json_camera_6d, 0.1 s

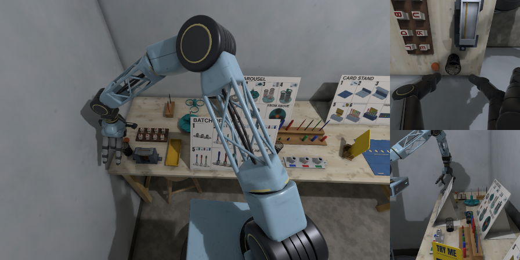R -379 54 901, -12 58 80, -8 80 -59, 61, tips 0 -43 176, 30 124 157, 0 41 177, -30 124 157. Camera 898, 0 -59 -81
{"arm": {"position": [-0.379, 0.054, 0.901], "rotation": [0.990, 0.131, 0.048, -0.077, 0.801, -0.593], "gripper": 0.061, "thumb": [0.000, -0.043, 0.176], "index": [0.030, 0.124, 0.157], "middle": [0.000, 0.041, 0.177], "ring": [-0.030, 0.124, 0.157]}}

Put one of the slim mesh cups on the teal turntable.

{"arm": {"position": [-0.380, 0.057, 0.905], "rotation": [0.990, 0.129, 0.050, -0.074, 0.801, -0.594], "gripper": 0.062, "thumb": [0.000, -0.044, 0.176], "index": [0.030, 0.124, 0.158], "middle": [0.000, 0.042, 0.177], "ring": [-0.030, 0.124, 0.158]}}
